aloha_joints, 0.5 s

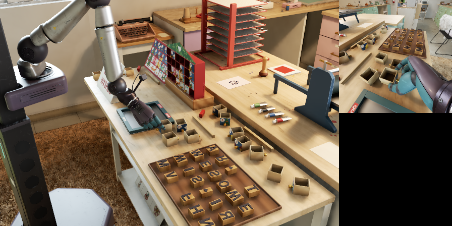R joints 42 55 -12 116 13 -38 60, 362 -421 53, 56 -17 -81, -28 -96 0, 24, tips 15 19 124, 15 73 125, 6 44 64, -10 41 57, -22 41 52. Torso joints 746. Base. Camera -401 -1379 788, 57 67 -49, 75 -66 -3
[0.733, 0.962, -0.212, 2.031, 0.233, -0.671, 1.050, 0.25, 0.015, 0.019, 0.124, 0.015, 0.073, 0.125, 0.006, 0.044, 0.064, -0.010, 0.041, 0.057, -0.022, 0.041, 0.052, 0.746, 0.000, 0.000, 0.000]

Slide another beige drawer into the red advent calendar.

[0.504, 0.774, -0.276, 2.096, 0.475, -0.532, 0.939, 0.10, 0.015, 0.031, 0.122, 0.016, 0.062, 0.123, 0.006, 0.045, 0.063, -0.011, 0.042, 0.056, -0.021, 0.041, 0.051, 0.746, 0.000, 0.000, 0.000]
